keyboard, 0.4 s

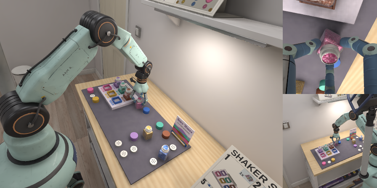R 51 621 755, 0 100 0, 97 0 23, 43, tips 0 -27 146, 26 14 146, -27 16 147. Base. Camera 685, 6 60 80, 99 -10 0

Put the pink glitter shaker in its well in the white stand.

> a3 r80 w1 q2 x15
